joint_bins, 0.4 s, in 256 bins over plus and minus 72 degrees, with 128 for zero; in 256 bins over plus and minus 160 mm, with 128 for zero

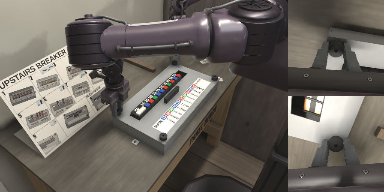R joints 72 45 -95 91 -72 -14 22, 471 -222 902, 0 -1 -100, 92 38 0, 26. L joints 87 38 -117 93 -61 -5 -31, 473 196 903, 1 0 -100, 8 -100 0, 26. Torso joints 850. Base. Camera -24 693 1572, 45 -61 -65, -81 -59 -1

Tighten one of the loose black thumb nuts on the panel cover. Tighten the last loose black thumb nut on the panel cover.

120 128 140 126 123 123 216 0 136 124 116 129 136 134 41 0 129 128 128 128
